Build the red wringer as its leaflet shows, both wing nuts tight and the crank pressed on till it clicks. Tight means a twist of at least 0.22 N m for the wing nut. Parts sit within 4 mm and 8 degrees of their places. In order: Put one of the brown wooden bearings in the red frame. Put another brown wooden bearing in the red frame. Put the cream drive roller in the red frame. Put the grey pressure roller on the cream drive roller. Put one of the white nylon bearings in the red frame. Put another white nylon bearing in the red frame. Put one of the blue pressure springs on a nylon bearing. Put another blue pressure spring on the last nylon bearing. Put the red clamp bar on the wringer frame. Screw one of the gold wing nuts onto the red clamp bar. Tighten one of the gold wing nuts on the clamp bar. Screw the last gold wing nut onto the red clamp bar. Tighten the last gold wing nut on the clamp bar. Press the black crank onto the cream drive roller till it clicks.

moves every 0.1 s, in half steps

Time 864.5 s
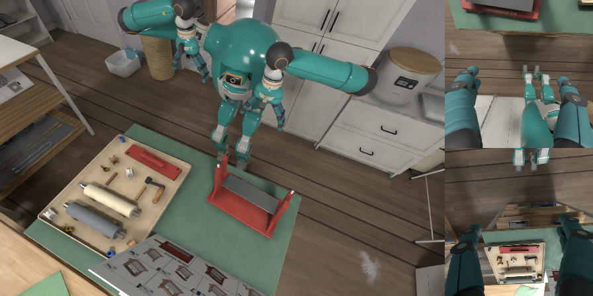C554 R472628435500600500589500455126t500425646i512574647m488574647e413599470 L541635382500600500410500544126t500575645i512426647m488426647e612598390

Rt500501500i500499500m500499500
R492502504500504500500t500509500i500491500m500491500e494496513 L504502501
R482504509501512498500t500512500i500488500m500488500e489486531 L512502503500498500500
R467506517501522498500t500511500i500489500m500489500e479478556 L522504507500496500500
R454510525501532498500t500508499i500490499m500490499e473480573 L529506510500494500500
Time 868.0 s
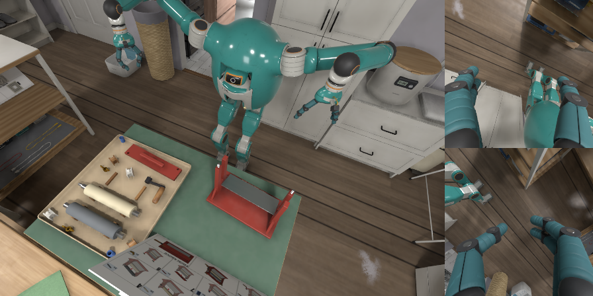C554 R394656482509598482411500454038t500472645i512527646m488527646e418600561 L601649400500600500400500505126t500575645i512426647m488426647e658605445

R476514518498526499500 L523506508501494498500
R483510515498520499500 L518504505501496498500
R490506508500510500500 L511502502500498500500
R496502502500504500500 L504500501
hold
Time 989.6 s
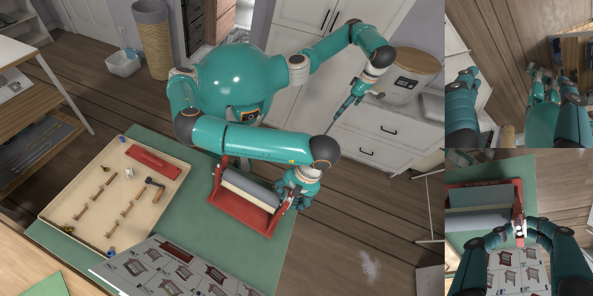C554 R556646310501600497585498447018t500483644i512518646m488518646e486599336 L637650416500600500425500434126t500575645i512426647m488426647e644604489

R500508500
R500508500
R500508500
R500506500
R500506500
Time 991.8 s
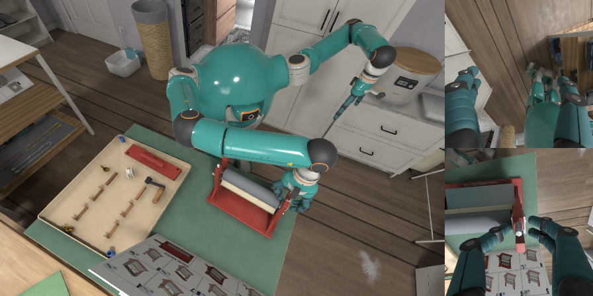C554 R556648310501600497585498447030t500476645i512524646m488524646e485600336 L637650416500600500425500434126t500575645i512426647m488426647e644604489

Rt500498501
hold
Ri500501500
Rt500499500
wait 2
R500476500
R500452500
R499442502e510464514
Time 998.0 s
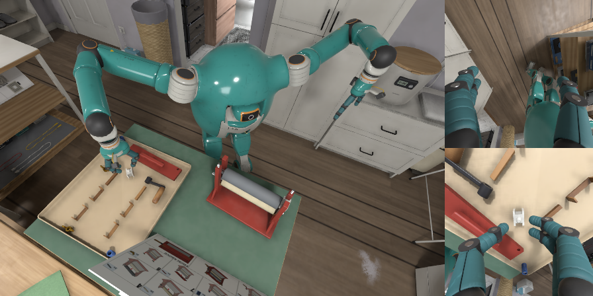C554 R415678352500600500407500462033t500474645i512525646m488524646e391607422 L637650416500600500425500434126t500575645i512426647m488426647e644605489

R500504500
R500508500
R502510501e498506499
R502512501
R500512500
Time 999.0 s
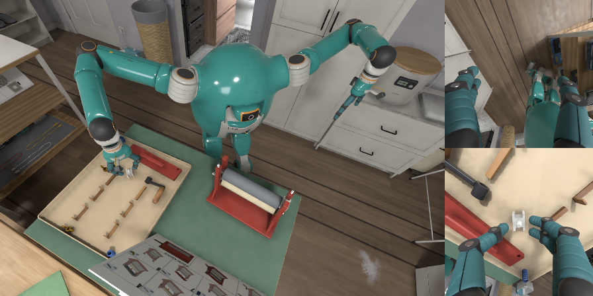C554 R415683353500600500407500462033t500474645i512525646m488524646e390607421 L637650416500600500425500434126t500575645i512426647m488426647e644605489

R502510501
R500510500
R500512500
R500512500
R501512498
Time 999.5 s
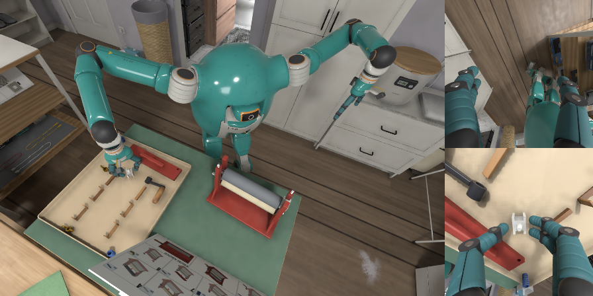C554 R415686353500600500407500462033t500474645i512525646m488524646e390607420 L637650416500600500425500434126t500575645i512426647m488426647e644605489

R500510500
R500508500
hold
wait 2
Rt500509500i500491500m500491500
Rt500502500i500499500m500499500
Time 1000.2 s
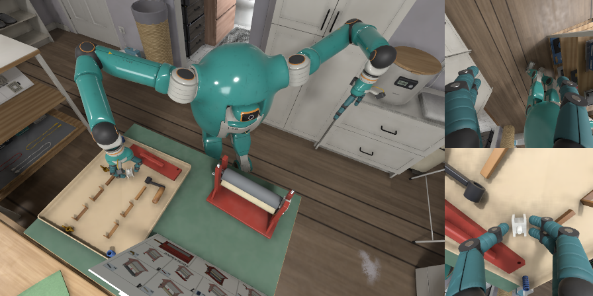C554 R415688352500600500407500462030t500476645i512523646m488523646e390607419 L637650416500600500425500434126t500575645i512426647m488426647e644605489

Rt500507498i500495499m500495499
Rt500505500i500495500m500495500
Rt500504500i500496500m500496500
Rt500499501i500501501m500501501
R500502500t500505498i500497499m500497499
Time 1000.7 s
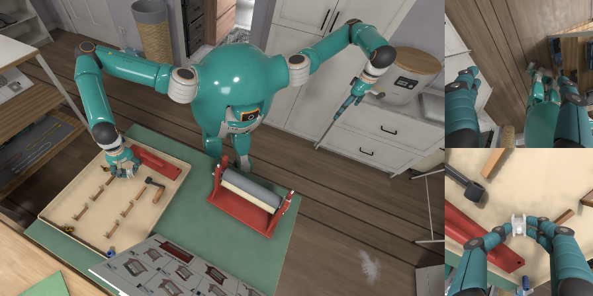C554 R415688352500600500407500462022t500481646i512519647m488519647e390607419 L637650416500600500425500434126t500575645i512426647m488426647e644605489

Rt500511495i500492497m500492497
Rt500515494i500488496m500488496
Ri500489496m500489496
Rt500514495i500488496m500488496
hold
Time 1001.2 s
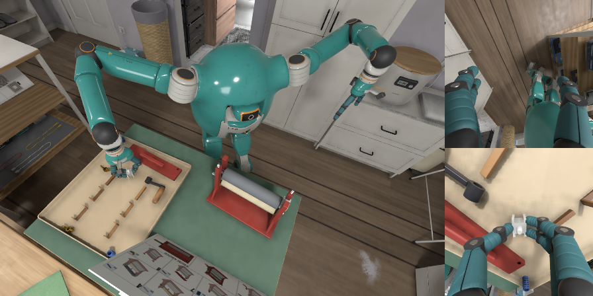C554 R415688352500600500407500462018t500483644i512518646m488518646e390607419 L637650416500600500425500434126t500575645i512426647m488426647e644605489

hold
R501480498e499506504
R503460495e500504507
R512444489500494500500e499502497
R521434483500488500500e498502484
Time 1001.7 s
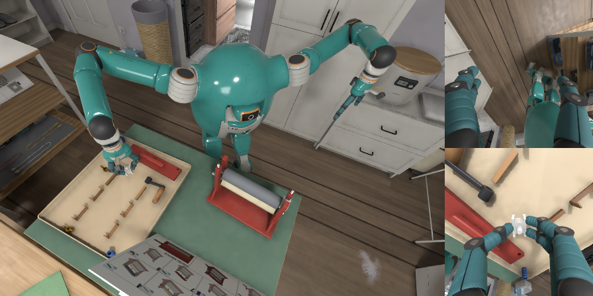C554 R417678351500600500409500459018t500483645i512518646m488518646e390607420 L637650416500600500425500434126t500575645i512426647m488426647e644605489

R533432476500480500500e498498470
R544436474502474501500e498498456
R552442470502468501500e497500443
R556446467501466498500
R557450469501466498500
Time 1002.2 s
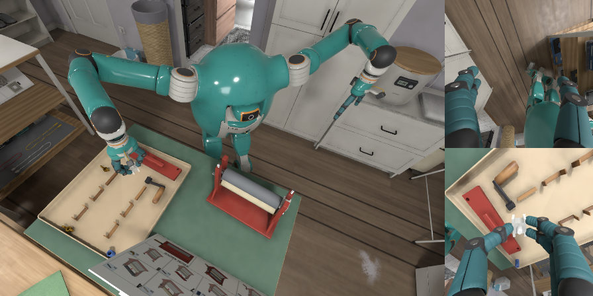C554 R430662343500600500423500436018t500483645i512518646m488518646e390607407 L637650416500600500425500434126t500575645i512426647m488426647e644605489

R556450470500464500500
R555452472500464500500
R553456475500466500500
R550460483500466500500
R548466489500464500500
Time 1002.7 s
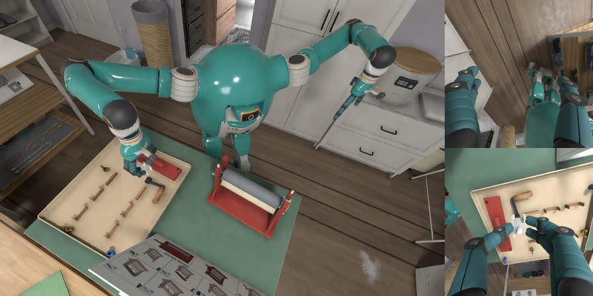C554 R445649337499600500449500414018t500483645i512518646m488518646e393604390 L637650416500600500425500434126t500575645i512426647m488426647e644605489

R546468492501464498500
R545470494501464498500
R544470496500466500500
R543470497500466500500
R545470497500464500500
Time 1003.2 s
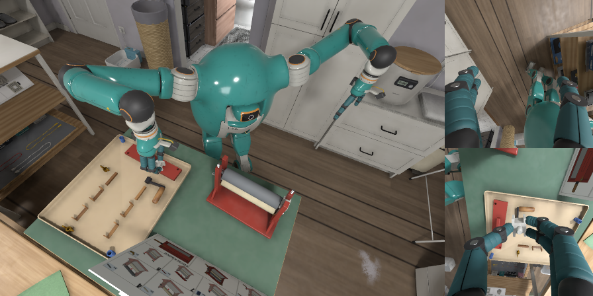C554 R457641335500600500481500402018t500483645i512518646m488518646e398601379 L637650416500600500425500434126t500575645i512426647m488426647e644605489

R545472497500464500500
R544472498500466500500
R543472497501466498500
R544472496501466498500
R545472497500464500500
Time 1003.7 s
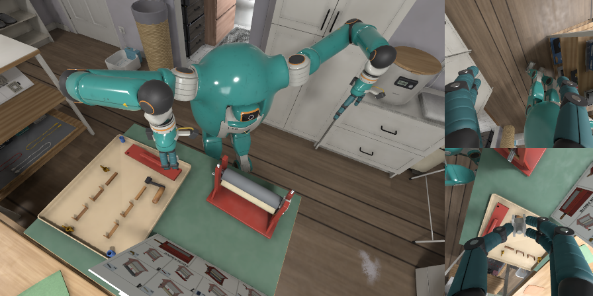C554 R470633335500600500514500401018t500483645i512518646m488518646e406597368 L637650416500600500425500434126t500575645i512426647m488426647e644605489

R544472498500464500500e534480467
R543474500500466500500e532478473
R545478501500466500500
R545486504500464500500
R547492505500464500500
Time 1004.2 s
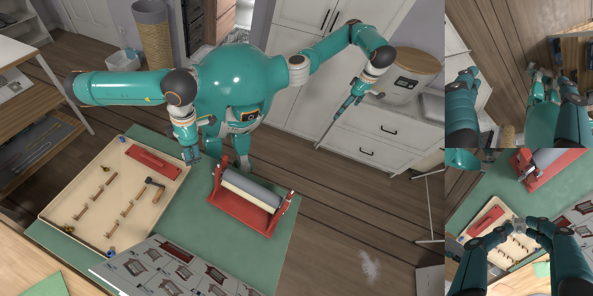C554 R482627335499600500547500411018t500483645i512518646m488518646e415592360 L637650416500600500425500434126t500575645i512426647m488426647e644605489

R550498507501466498500
R552502509501466498500
R549504509500464500500
R549506509498464499500
R550508507498466499500
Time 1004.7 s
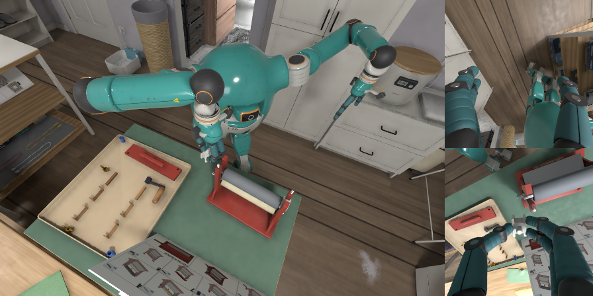C554 R497628338500600500573500432018t500483645i512518646m488518646e425591352 L637650416500600500425500434126t500575645i512426647m488426647e644605489

R548508508500468500500
R546510507501472498500
R538514504501478498500
R528514502500484500500
R514508500500492500500
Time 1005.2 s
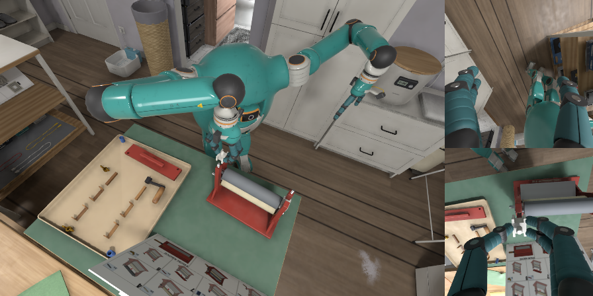C554 R507631339500600500586500449018t500483645i512518646m488518646e434591346 L637650416500600500425500434126t500575645i512426647m488426647e644605489

hold
hold
hold
hold
R499502502498500499500
R496504502496498499500
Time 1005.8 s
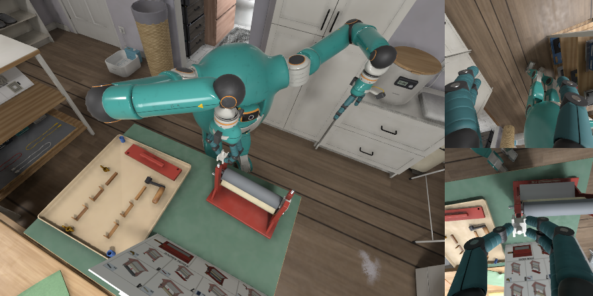C554 R507632339500600499586499450018t500483645i512518646m488518646e434591346 L638650416500600500425500434126t500575645i512426647m488426647e644605489

R497508501e492498504
R499512502e497494505
R499514502e496500502
R499512502498500499500
R500512500
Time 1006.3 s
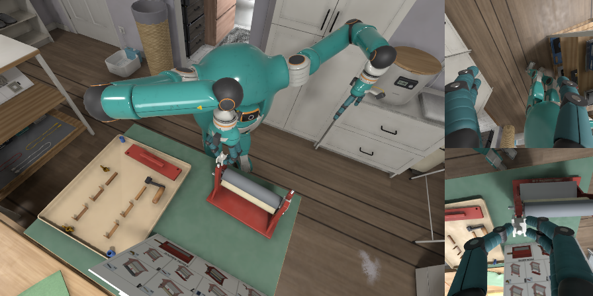C554 R506635339501600498587498450018t500483645i512518646m488518646e433591347 L637650416500600500425500434126t500575645i512426647m488426647e644605489

R500510500
R500510500
R500506500
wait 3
R501500498
R501502498
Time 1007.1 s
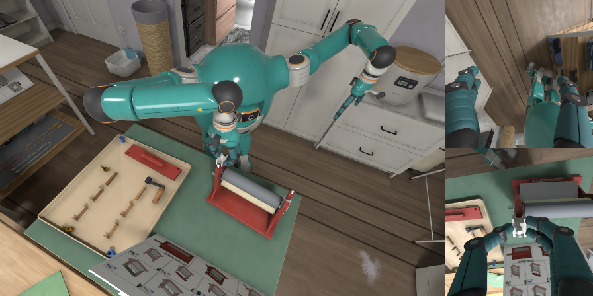C554 R506636339501600498587498450018t500483645i512518646m488518646e433592346 L637650416500600500425500434126t500575645i512426647m488426647e644605489

R501504498
R501506498
R500508500
R500508500
R500508500
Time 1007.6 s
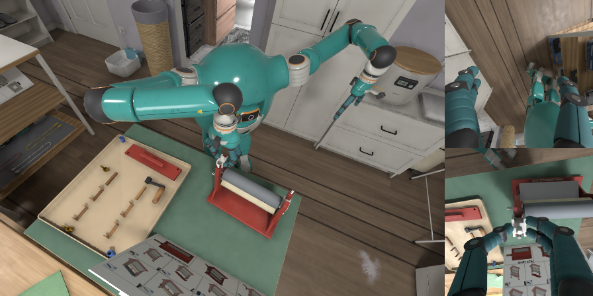C554 R507638339501600498587498450018t500483645i512518646m488518646e433592346 L637650416500600500425500434126t500575645i512426647m488426647e644605489

R500500500
hold
hold
hold
hold
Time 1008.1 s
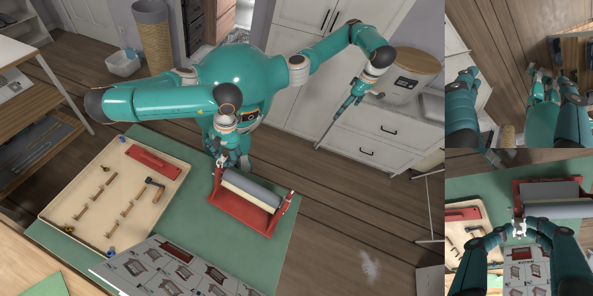C554 R507638339501600498587498450018t500483645i512518646m488518646e433592346 L637650416500600500425500434126t500575645i512426647m488426647e644605489

hold
hold
R500498500
R500500500
R500502500
R499506502
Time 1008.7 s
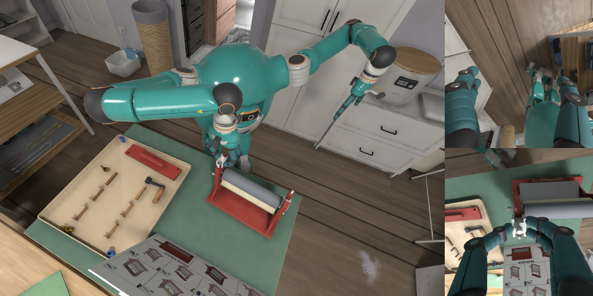C554 R507638339501600498587498450018t500483645i512518646m488518646e433592346 L637650416500600500425500434126t500575645i512426647m488426647e644605489

R499508502
R498508499
R500506500
R500506500
R500508500
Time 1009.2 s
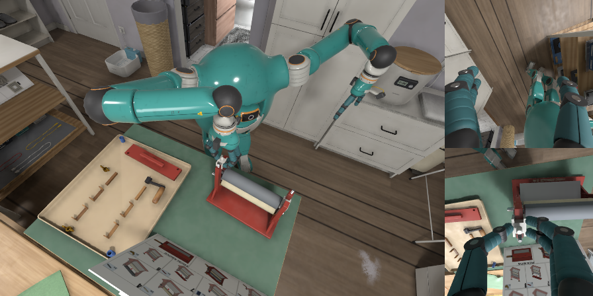C554 R506640339501600498587498450018t500483645i512518646m488518646e432593346 L637650416500600500425500434126t500575645i512426647m488426647e644605489

R501508498
R501506498
R500506500
R500508500
R500508500
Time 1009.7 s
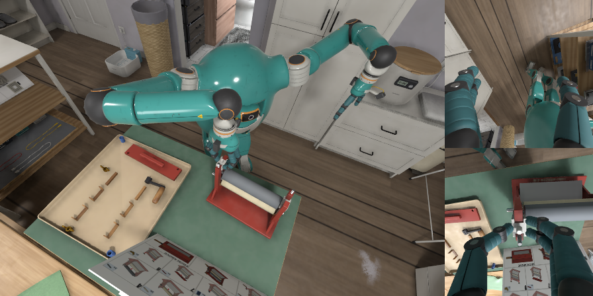C554 R507642339501600498587498450018t500483645i512518646m488518646e432594346 L637650416500600500425500434126t500575645i512426647m488426647e644605489

R500506500
R499506502
R499506502
R500506500
R500508500
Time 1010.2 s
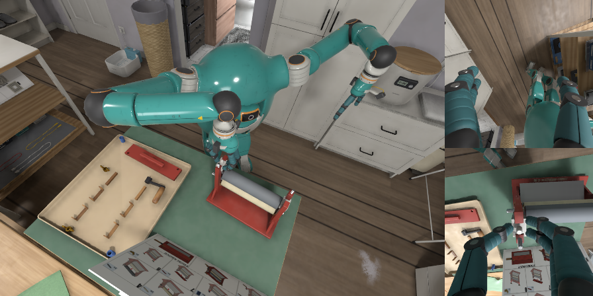C554 R506644339501600498587498450018t500483645i512518646m488518646e432595345 L637650416500600500425500434126t500575645i512426647m488426647e644605489

R500508500
R500506500
R500506500
R500508500
R500508500
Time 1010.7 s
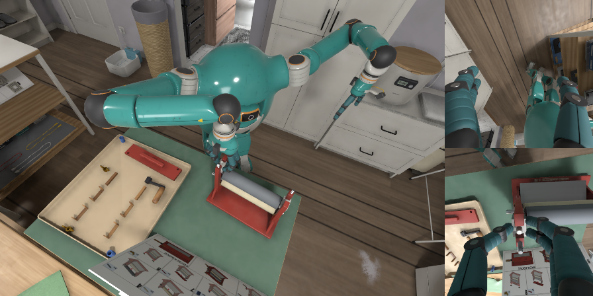C554 R506646339501600498587498450018t500483645i512518646m488518646e432596345 L637650416500600500425500434126t500575645i512426647m488426647e644605489

R500506500
R499506502
R499506502
R500506500
R500506500
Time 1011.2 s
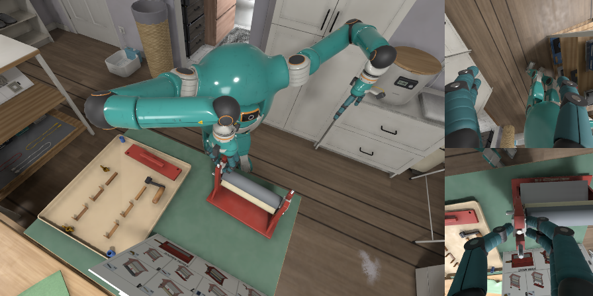C554 R506647339501600498587498450018t500483645i512518646m488518646e431596345 L637650416500600500425500434126t500575645i512426647m488426647e644605489

R500506500
R500506500
R500506500
R500504500
hold
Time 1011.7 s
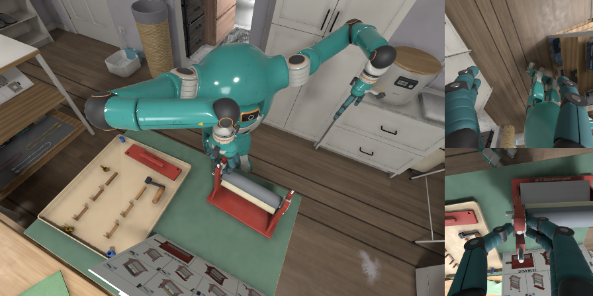C554 R506649339501600498587498450018t500483645i512518646m488518646e431597345 L637650416500600500425500434126t500575645i512426647m488426647e644605489

hold
R500500500
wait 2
Rt500508497i500494498m500493498
Rt500501500i500499500m500499500
Rt500499500i500501500m500501500
Rt500498500i500503500m500503500
Rt500497500i500504500m500504500
Rt500497500
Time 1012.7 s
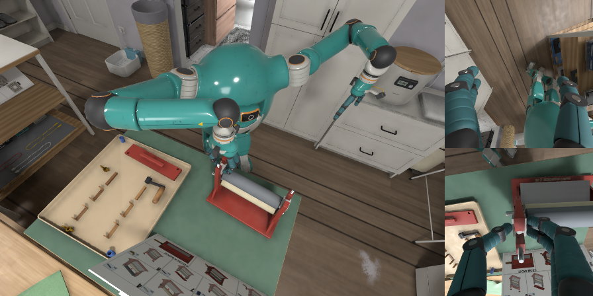C554 R506649339501600498587498450024t500480645i512521646m488521647e431597345 L637650416500600500425500434126t500575645i512426647m488426647e644605489

Rt500496500
Rm500502500
Rt500498500i500501500
Rt500498500
hold
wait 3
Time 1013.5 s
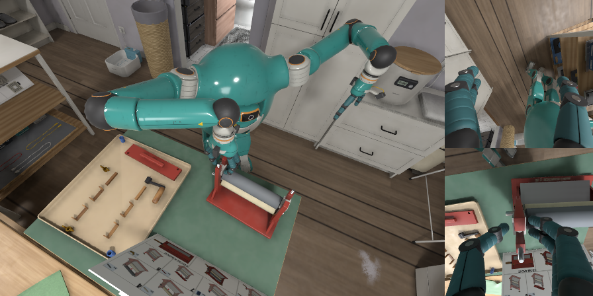C554 R506649339501600498587498450032t500475645i512524647m488524647e431597345 L637650416500600500425500434126t500575645i512426647m488426647e644605489

R500466500
R500434500
R502420501
R502428501e513468509
R502456501
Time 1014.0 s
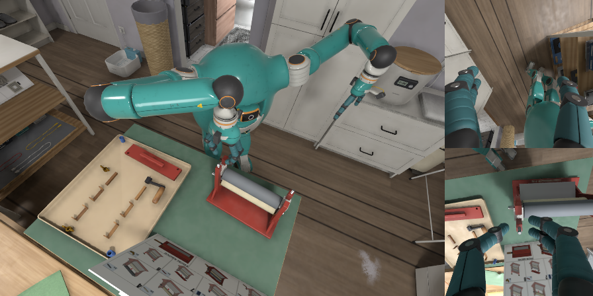C554 R507632339501600497587498450032t500475645i512524647m488524647e433591346 L638650416500600500425500434126t500575645i512426647m488426647e644605489

R500486500
R498500499502500501500
hold
R498500499
R483498493500498500500
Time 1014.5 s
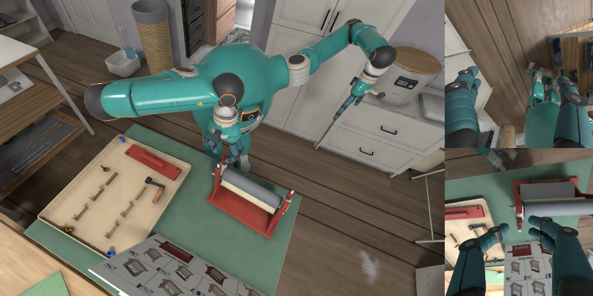C554 R506631339500600498587499451032t500475645i512524647m488524647e434590347 L638650416500600500425500434126t500575645i512426647m488426647e644605489

R460498488
R437496482502496501500
R422494476502494501500
R416496475502494501500
R417504473502494501500
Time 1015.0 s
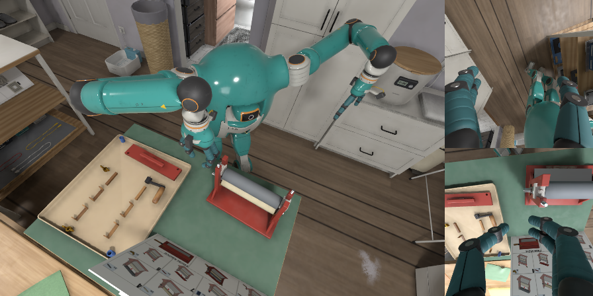C554 R487631333500600500589500454032t500475645i512524647m488524647e420594354 L637650416500600500425500434126t500575645i512426647m488426647e644605489

R418514471502494501500
R420524473502494501500
R422530472
R422532472500496500500
R424534470499494502500
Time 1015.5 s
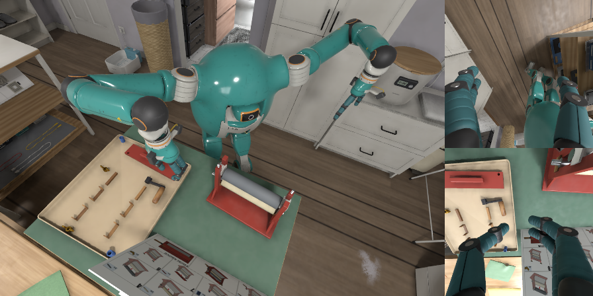C554 R465638325500600501591500459032t500475645i512524647m488524647e407600365 L637650416500600500425500434126t500575645i512426647m488426647e644605489

R422536469499496502500
R421536471500496500500
R424534470500496500500
R427534468499496502500
R431536463
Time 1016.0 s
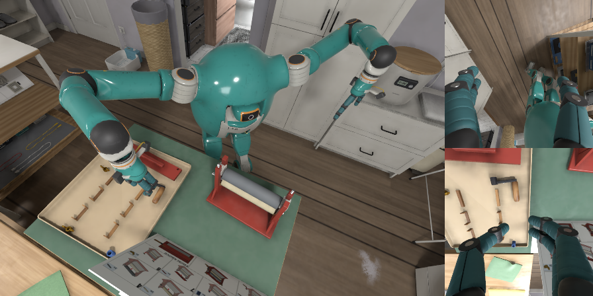C554 R444648317500600501593500463032t500475645i512524647m488524647e400602375 L637650416500600500425500434126t500575645i512426647m488426647e644605489

R439540454499498502500
R448542445500498500500
R456544439
R463544434
R464544432e520510463
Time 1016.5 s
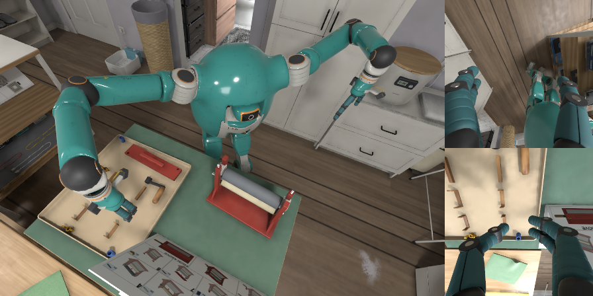C554 R431660300500600501593500463032t500475645i512524647m488524647e402605370 L637650416500600500425500434126t500575645i512426647m488426647e644605489

R464544432e524508461
R467544434
R470550437
R475552444
R480550455
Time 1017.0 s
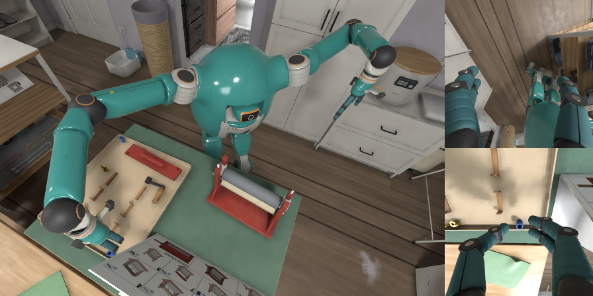C554 R423673284500600501593500463032t500475645i512524647m488524647e409610358 L637650416500600500425500434126t500575645i512426647m488426647e644605489

R488540468
R495532479
R498518492
hold
R500498500
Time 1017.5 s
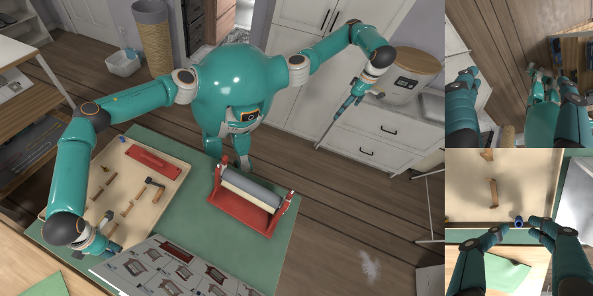C554 R421679280500600501593500463032t500475645i512524647m488524647e412614354 L637650416500600500425500434126t500575645i512426647m488426647e644605489

hold
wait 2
R500502500
R500504500
R500506500
R500508500
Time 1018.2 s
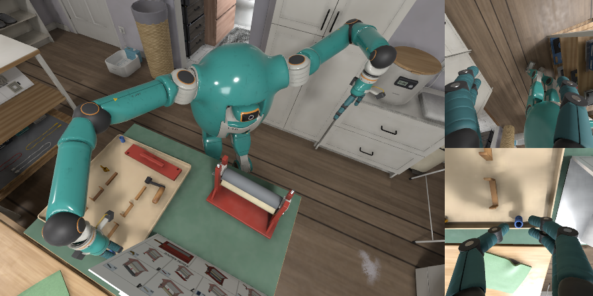C554 R421679280500600501593500463032t500475645i512524647m488524647e412614354 L637650416500600500425500434126t500575645i512426647m488426647e644605489

R499512502
R499512502
R498512499
R500510500
R500510500
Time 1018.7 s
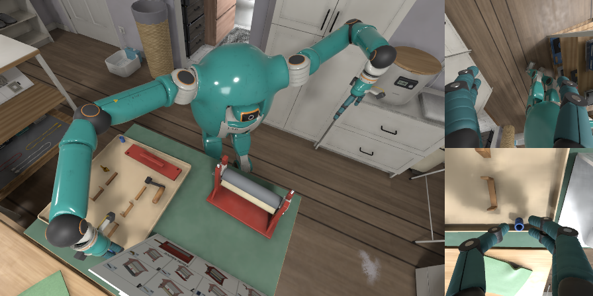C554 R421682280500600501593500463032t500475645i512524647m488524647e412615353 L637650416500600500425500434126t500575645i512426647m488426647e644605489

R500512500
R500512500
R500510500
R500510500
R500508500
